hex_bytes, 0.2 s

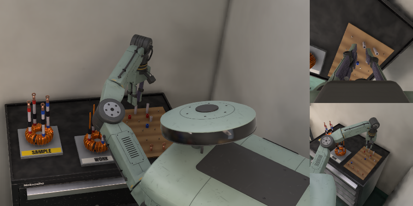R 41 1162 1729, 0 100 -1, 70 1 71, 24. Base. Camera 1244, 6 56 83, 99 -10 0

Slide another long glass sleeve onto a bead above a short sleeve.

8218638438038067E6CBD800800800
